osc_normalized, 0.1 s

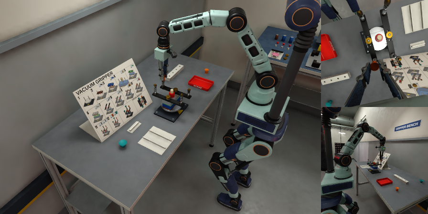R 543 215 1047, 0 0 -100, 0 100 0, 27. Base. Camera -103 1245 1857, 41 -63 -65, -84 -54 0

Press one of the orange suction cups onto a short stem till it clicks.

[0.000, 0.000, -0.012, 0.000, 0.000, 0.000, 1.00, 0.000, 0.000, 0.000]
